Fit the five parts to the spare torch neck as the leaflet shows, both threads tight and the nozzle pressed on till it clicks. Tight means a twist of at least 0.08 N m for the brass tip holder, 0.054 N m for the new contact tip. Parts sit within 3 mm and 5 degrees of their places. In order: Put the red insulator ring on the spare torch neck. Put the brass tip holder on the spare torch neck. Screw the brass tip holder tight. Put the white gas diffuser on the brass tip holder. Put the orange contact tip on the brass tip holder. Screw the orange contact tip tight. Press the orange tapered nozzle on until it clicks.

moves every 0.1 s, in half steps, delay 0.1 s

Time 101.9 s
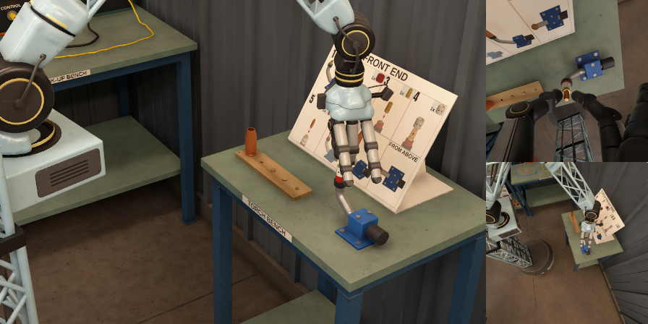C530 R555713619500600500530500405015t500480676i530624657m500518678r470624657e471564614

R500500500502398500500
R500500500502398500500
R500500500500398500500
R500498500500398500500
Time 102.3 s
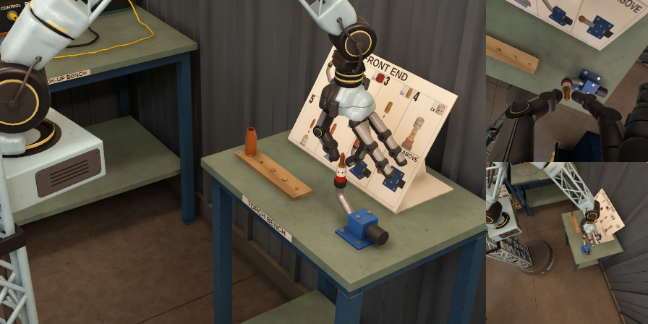C530 R555713619500600500587500451015t500480676i530624657m500518678r470624657e474562603

R500500500500398500500
R500500500500398500500
R500500500500398502500
R500500500500398502500
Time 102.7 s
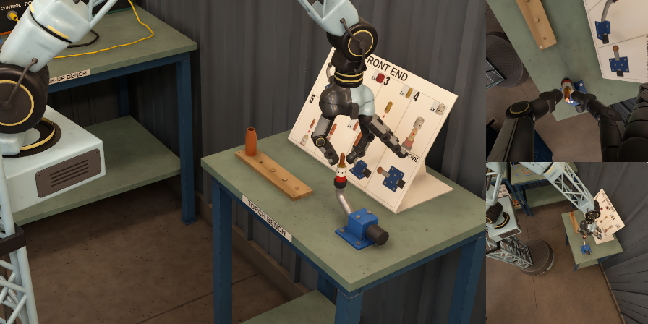C530 R555713619500600500597500524015t500480676i530624657m500518678r470624657e476562594

R500500500500398500500
R500500500500398500500e513508447
R498500500500398500500
R500500498500398500500
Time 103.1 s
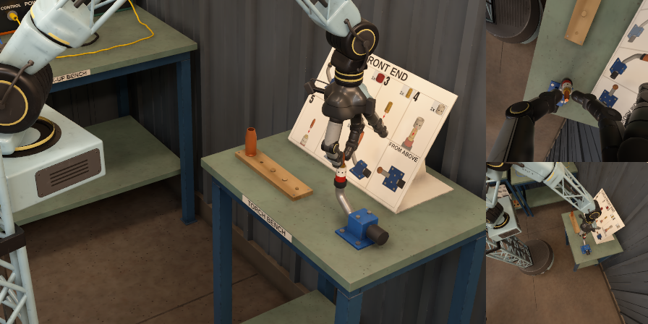C530 R555713620500600500554500584015t500480676i530624657m500518678r470624657e478564584

R500500500500398500500
R500500500500398500500
R500502500500398502500
R500502498500398502500
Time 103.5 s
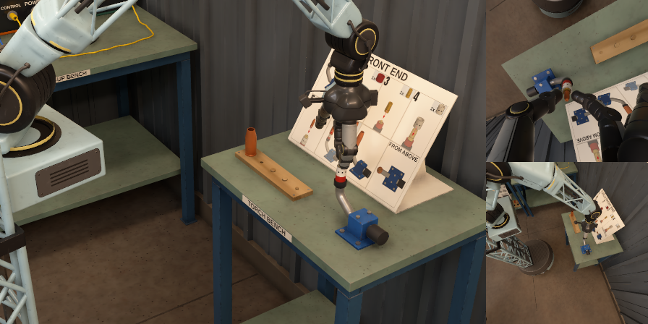C530 R555713619500600500482500598015t500480676i530624657m500518678r470624657e481566575

R500500500500400500500e513520449
R498500500500402500500
R500500500500402500500
R500500500500402500500
